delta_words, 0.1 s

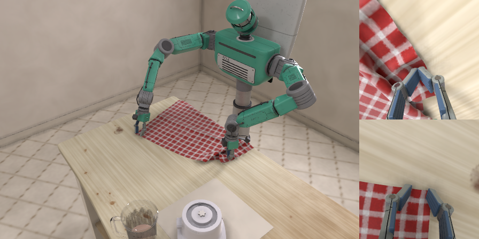R -259 1114 1440, -23 93 -28, -77 0 64, 30. L 238 1118 1223, -1 100 0, 21 0 -98, 0. Base. Camera 2040, -1 58 81, 100 2 0

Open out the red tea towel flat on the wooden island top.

R right 5 down 3 near 4 tipright 1 close 10 L right 17 down 2 away 1 tipaway 0 B500500500
